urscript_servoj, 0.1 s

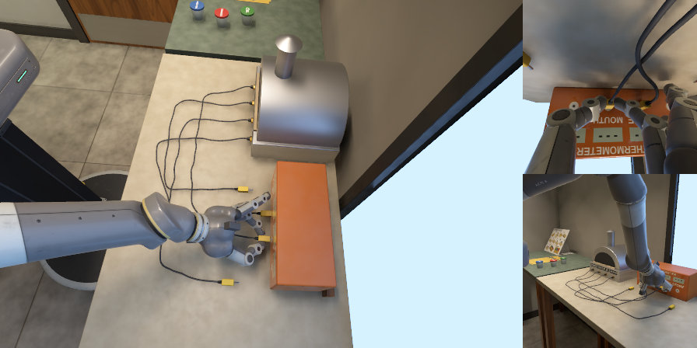R joints 55 69 44 108 6 -22 -142, 728 -111 46, 73 16 -67, -18 98 5, 8, tips 0 -17 175, 30 98 175, 0 15 177, -30 106 171. Torso joints 904. Camera 699 -285 738, 1 46 -89, 99 15 9
servoj([0.9662, 1.2105, 0.7656, 1.8788, 0.1053, -0.3862, -2.4698])
rq_move(241)
set_thumb([0.000, -0.017, 0.175])
set_index([0.030, 0.098, 0.175])
set_middle([0.000, 0.015, 0.177])
set_ring([-0.030, 0.106, 0.171])
set_torso([0.904])

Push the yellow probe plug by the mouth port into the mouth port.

servoj([0.9536, 1.2137, 0.7640, 1.8631, 0.1076, -0.3803, -2.4697])
rq_move(255)
set_thumb([0.000, 0.004, 0.165])
set_middle([0.000, -0.016, 0.161])
set_ring([-0.030, 0.108, 0.170])
